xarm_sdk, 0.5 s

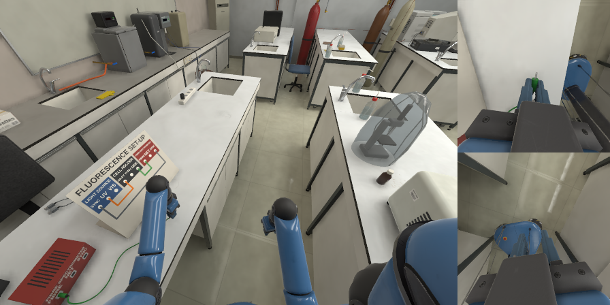R 374 -249 62, 11 0 -99, 1 -100 1, 31. L 534 161 57, 1 0 -100, -64 -77 -1, 11. Base. Head -11 43. Camera 112 -17 801, 71 -14 -69, -20 -98 0
right.set_servo_cartesian([374.2, -249.0, 61.8, 179.7, -6.3, 0.3])
right.set_gripper_position(277)
left.set_servo_cartesian([534.0, 160.9, 57.0, -179.6, -0.8, -39.5])
left.set_gripper_position(97)
base.move(0.0, 0.0, 0.0)
head.move(-11.5, 43.5)

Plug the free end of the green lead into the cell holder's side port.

right.set_servo_cartesian([373.7, -248.5, 62.0, 179.6, -6.3, 0.3])
left.set_servo_cartesian([437.4, 267.9, 80.6, -176.8, -7.4, -15.5])
left.set_gripper_position(0)
base.move(-0.2, -0.1, 0.0)
